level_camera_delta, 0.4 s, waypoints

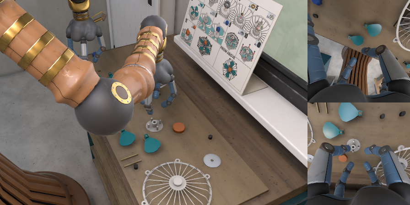R 0 708 824, 0 100 0, 23 0 97, 65, tips 0 -48 179, 37 0 179, 0 37 179, -37 0 179. L -267 680 1058, 0 100 0, 99 0 12, 30, tips 0 25 179, 146 0 157, 0 -25 179, -146 0 157. Base. Camera 819, 0 65 76, 100 0 0

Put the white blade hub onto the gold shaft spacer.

R504528478500507500471t500521499i490500500m500490500r510500500 L500500501500501500501t500500499i500500500m500500500r500500500 B500500500
